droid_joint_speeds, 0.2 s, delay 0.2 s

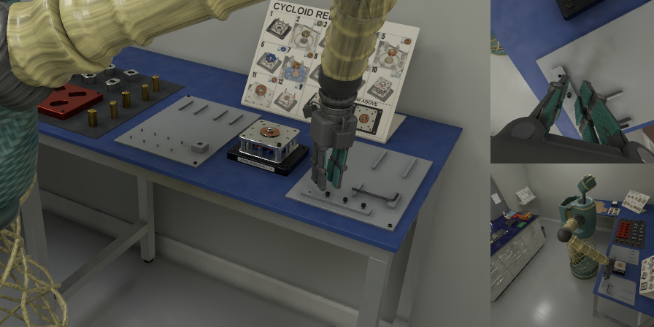R joints 137 52 13 114 -75 -47 -26, 628 -434 49, 0 1 -100, 89 -45 0, 22. Torso joints 705. Base. Camera -329 -1062 722, 64 58 -50, 69 -72 5

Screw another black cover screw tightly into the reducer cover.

[-0.01, 0.00, 0.00, -0.01, 0.00, 0.00, -0.01, 0.81, 0.000, 0.000, 0.000, 0.00]
